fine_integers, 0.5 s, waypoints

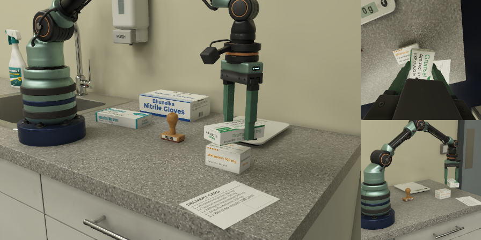R 420 -330 97, 0 0 -100, 37 -93 0, 54. Camera 194 -1002 308, 15 95 -26, 99 -16 0
42020,-32968,9729,-30832,-5921,28,5359

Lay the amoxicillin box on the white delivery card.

38556,-43199,4689,-31317,-3038,-24,4989
